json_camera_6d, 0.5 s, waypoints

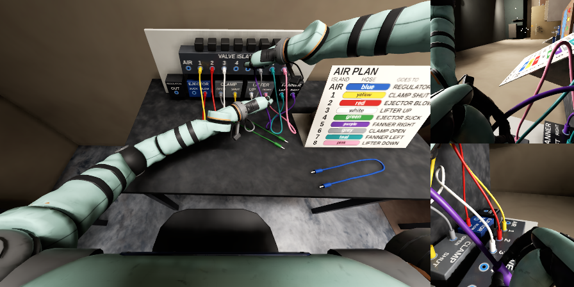R 138 -279 523, -3 -24 97, -100 -4 -4, 4, tips 14 27 90, 15 48 91, 6 38 52. L 181 -150 521, 53 -37 76, -72 27 64, 0, tips 15 -35 91, 16 -39 91, 5 -38 52. Base. Head 0 52. Camera 524, 0 -53 -85
{"right": {"position": [0.138, -0.279, 0.523], "rotation": [-0.049, 0.969, 0.243, -0.998, -0.041, -0.041], "gripper": 0.004, "thumb": [0.014, 0.027, 0.090], "index": [0.015, 0.048, 0.091], "middle": [0.006, 0.038, 0.052]}, "left": {"position": [0.181, -0.150, 0.521], "rotation": [0.442, 0.888, 0.129, -0.723, 0.268, 0.637], "gripper": 0.000, "thumb": [0.015, -0.035, 0.091], "index": [0.016, -0.039, 0.091], "middle": [0.005, -0.038, 0.052]}, "base": [0.000, 0.000, 0.000], "head": [0.001, 0.908]}

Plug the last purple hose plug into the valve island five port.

{"right": {"position": [0.134, -0.270, 0.564], "rotation": [-0.056, 0.998, -0.013, -0.997, -0.056, -0.055], "gripper": 0.000, "thumb": [0.015, 0.033, 0.088], "index": [0.016, 0.042, 0.087], "middle": [0.006, 0.037, 0.053]}, "left": {"position": [0.167, -0.157, 0.511], "rotation": [0.476, 0.879, -0.013, -0.729, 0.403, 0.553], "gripper": 0.000, "thumb": [0.018, -0.050, 0.079], "index": [0.020, -0.024, 0.078], "middle": [0.005, -0.038, 0.052]}, "base": [0.000, 0.000, 0.000], "head": [0.013, 0.909]}
